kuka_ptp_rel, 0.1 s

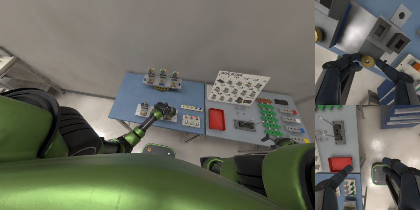R joints 77 2 131 44 -108 120, 242 -570 335, 7 -16 -98, -100 -6 -6, 69, tips 0 -44 146, 12 42 147, -12 42 147. L joints -32 -4 96 24 -58 141, 415 -29 92, 1 0 -100, 44 -90 0, 36, tips 0 27 145, 12 -26 147, -12 -26 147. Torso joints 837. Base. Camera 94 9 962, 43 8 -90, 19 -98 0

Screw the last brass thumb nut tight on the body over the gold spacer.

R: GRIP(69.7)
L: GRIP(26.0)
L: SET_thumb({thumb_x 0.0, thumb_y -7.6, thumb_z 0.1})
L: SET_index({index_x 0.0, index_y 9.4, index_z -0.1})
L: SET_middle({middle_x 0.0, middle_y 7.9, middle_z -0.2})
